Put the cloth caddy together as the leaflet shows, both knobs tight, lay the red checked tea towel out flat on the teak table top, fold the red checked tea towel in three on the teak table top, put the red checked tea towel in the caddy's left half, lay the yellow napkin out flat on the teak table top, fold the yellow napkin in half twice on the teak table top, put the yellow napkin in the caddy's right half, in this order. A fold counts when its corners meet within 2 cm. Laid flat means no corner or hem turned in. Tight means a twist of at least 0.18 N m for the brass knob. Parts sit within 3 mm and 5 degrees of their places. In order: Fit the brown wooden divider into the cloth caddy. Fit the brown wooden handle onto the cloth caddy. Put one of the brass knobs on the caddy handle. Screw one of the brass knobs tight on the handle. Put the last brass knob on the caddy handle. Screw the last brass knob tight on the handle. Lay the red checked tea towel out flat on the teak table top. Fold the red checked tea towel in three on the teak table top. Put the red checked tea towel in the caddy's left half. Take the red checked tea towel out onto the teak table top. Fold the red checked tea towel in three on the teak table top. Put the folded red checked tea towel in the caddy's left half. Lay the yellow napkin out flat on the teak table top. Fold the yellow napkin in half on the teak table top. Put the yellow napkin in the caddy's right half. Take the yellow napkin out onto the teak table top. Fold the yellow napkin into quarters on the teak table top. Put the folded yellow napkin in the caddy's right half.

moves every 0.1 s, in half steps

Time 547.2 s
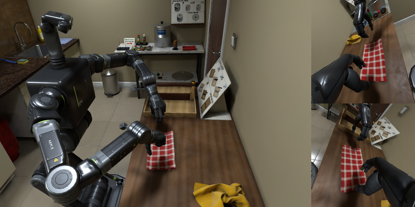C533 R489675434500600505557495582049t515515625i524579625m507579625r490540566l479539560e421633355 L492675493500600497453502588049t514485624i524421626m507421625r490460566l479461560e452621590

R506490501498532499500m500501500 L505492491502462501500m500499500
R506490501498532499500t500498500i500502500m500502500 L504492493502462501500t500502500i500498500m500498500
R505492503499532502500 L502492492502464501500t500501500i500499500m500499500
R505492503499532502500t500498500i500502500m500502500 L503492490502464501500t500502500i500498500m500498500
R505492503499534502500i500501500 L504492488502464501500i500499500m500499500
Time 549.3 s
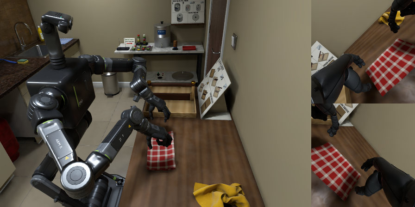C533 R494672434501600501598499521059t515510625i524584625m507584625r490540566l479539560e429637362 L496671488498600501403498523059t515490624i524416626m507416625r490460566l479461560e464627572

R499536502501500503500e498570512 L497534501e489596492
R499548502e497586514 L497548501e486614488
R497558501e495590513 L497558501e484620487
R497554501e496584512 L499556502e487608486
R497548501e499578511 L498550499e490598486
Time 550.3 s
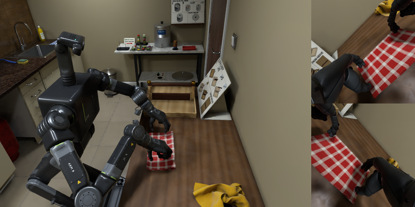C533 R494691434500600501598499521059t515510625i524584625m507584625r490540566l479539560e429672368 L496690488498600501403498523059t515490624i524416626m507416625r490460566l479461560e459674565

hold
hold
hold
hold
R497502501 L497502501
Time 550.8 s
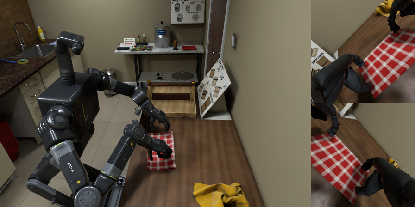C533 R494691434501600501598499521059t515510625i524584625m507584625r490540566l479539560e429672368 L496690488498600501403498523059t515490624i524416626m507416625r490460566l479461560e459674565

R497506501 L497506501
R497508501 L497508501
R497510501 L497510501
R497510501 L498510499
R498512499 L498510499
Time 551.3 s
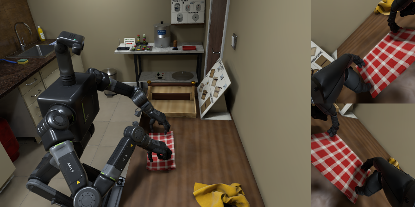C533 R494694434501600501598499521059t515510625i524584625m507584625r490540566l479539560e428673367 L495693487498600501403498523059t515490624i524416626m507416625r490460566l479461560e458675565

R498510499 L498510499
R498512499 L498510499
R498512499 L498510499
R498512499 L498510499
R498510499 L498510499
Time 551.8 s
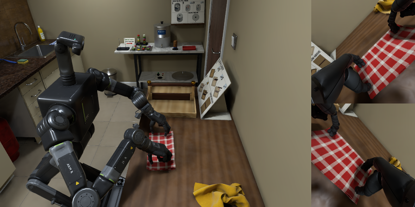C533 R494697434501600501598499521059t515510625i524584625m507584625r490540566l479539560e426674367 L495696487498600501403498523059t515490624i524416626m507416625r490460566l479461560e457676565

R498510499 L498510499
R499510497 L498510499
R499510497499502502500 L498508499
R498510499 L498508499500498500500
R499508502500500500500 L498508499
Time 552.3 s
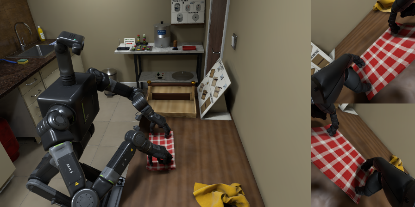C533 R494700433500600501598500520059t515510625i524584625m507584625r490540566l479539560e425675367 L496699487498600501402497522059t515490624i524416626m507416625r490460566l479461560e456677565

R500504500 L497506501
hold
hold
R497498501
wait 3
R499500502 L500500500
R499504502 L500504500
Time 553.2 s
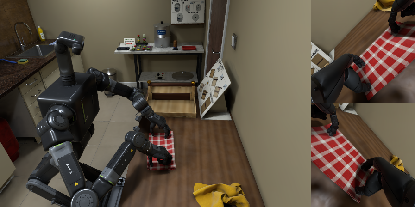C533 R494701433500600501598500520060t515510625i524584625m507584625r490540566l479539560e425675367 L496699487498600501402498522059t515490624i524416626m507416625r490460566l479461560e456678565

R499506502 L497506501
R497508501 L497508501
L497508501
R498508499 L500508500
hold
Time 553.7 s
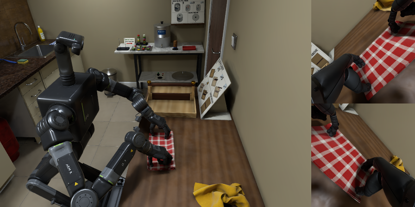C533 R494701434500600501598500520060t515509625i524584625m507584625r490540566l479539560e425675367 L495700487498600501402498522060t514490624i524416626m507416625r490460566l479461560e455678566

Lt501501500
Rt500500499m499501500
R498506499t500501500i500498500m500499501 L497506501t501498500i500501500m500501500
Rt500504500m500498500l500500499 Lt501496500m500502500
R500506500t500509500i500495500m500495500r500500498l500500498 L499506502t501491500i500504500m500504500r500500498l500500498
Rt501517499i499492500m500492499r500500497l501500497 L500506500499500497500t501484499i500507500m500507499r500500497
Rt501522497i499490499m500489498 Lt502478497i499510499m500510498l501500497
R502508501501500498500t501520497i499490499m500490498r500500497l501501497 L502506501t502480497i499510499m499510498r500500497l501499497
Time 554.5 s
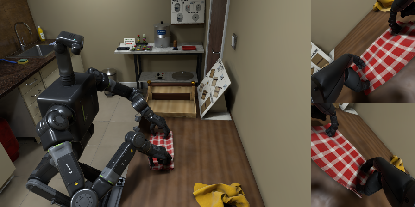C533 R494701434500600501598500521040t515521624i523576625m506577624r490540564l479539557e425675367 L495700486499600501402499522042t515479623i523422625m507423624r490460564l479461558e455678566

Rt501512498i500492499m500492499r500500497 L504506502i500509499m500508499r500500497
Rt500503500l500500498 Lt500495499m500505500r500500497l500500498
Rt500499501m500497501r500500498l500500498 L501506503t500500501m500503501l500500498
R500506500t500497501i500499500m500500501r500500499l500500499 Lt499503502i500502500m500501501l500500499
Rt499494501m500501501r500500502l500500502 L499506502501500498500t499506502i500500501m500499501r500500502l500500502
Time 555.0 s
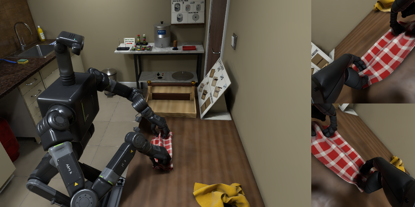C533 R495701434501600502598498521024t516530622i523570625m506569624r490540560l479540554e425676367 L496700486500600500402500522023t516468622i524430625m506431624r490460560l479460554e455678566

R501506498500500500500t499492502i500502501m500503501r500500504l500499502 Lt499510502i500499501m500498501r500501503l500502503
Rt499494502i501501501m500501501r500500505l500499505 L501508503t499508502i500500501m500499501r500500505l500501505
R500508500t500497502 Lt499508502i500501500m500500501r500500502l500500502
R500508500498500499500t500503500i500498500m500497500r499500500l500500501 L500508500t499506502i500502500r500499503l500499502
Rt500510498i499494499m500494499r500500497l500500498 L500508500t499503501
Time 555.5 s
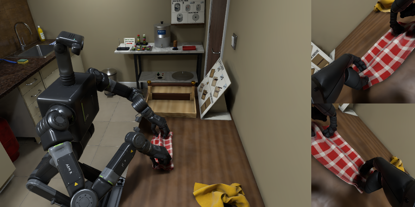C533 R495701434502600501598498521025t516529623i524570625m506569625r490540565l479539559e425676367 L496700486501600501402501522025t515471623i523431625m506431625r490460565l479461559e455678566

Rt501515496i499491498m500491498l501500497 L499508502500500500500t500496500i500505499m500503499r500499500l500499500
R501508498501502498500t501515496i499491498m500492498r500500497l501501497 L501508503t501488497i499508498m500507498r500500497l500500497
R503506499t501512496i499492498m499493498r500500497 Lt501484495i499510497m500509497l501500497
Rt501508498l500501498 Lt501486496i499508498r500500497l501500497
R500506500t501508498i499494499m500495499r500500497l500500498 L502504501501500498500i499506499m499505499r500500497l501499498
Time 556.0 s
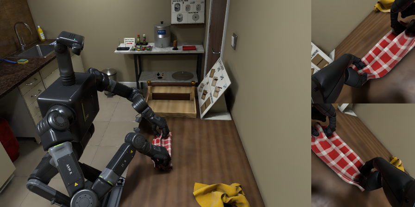C533 R496701434503600502598496520006t516541621i523562624m506561623r490540560l479540555e424676367 L497701486501600500402501522006t516460621i523439624m506438623r491460562l479461556e455679566

Rm500495499l500500498 Lt501493498l500500498
R498508499500500500500t501508497i500494498m500494498r500501497l500501498 L499506502t501492498i500506499m500505499r500500497l500500498
R500508500t501509497i500493498m500493498l500501498 L501508503i500506498l500500498
L501508503500500500500t501491497i500507498m500506498r499500497l500499498
R501508498r499501499l500501499 Li499507498l500499498
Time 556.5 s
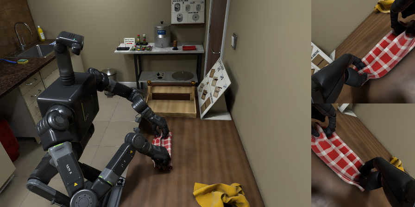C533 R496701434504600502598496520004t516541621i524561624m506560624r490541557l478541552e424676367 L497701486502600500403502522005t516460621i523440624m506440623r490460558l479460553e455679566

R501508498500500500500t501510497m499493498l500501499 Lt501490497r500499498
Ri499493498r499501499 L502508501l500499499
R500508500r500502499 Li499507498m500506498l500499499
Rt501511496i499493498m500493497 Lt501489496r500499499
hold
Ri499493498 L501508503i499508498m499506498r499499499
Lr499499499
hold
Rm499492497 L501508503t501488496m500507498
hold
Rt501512496
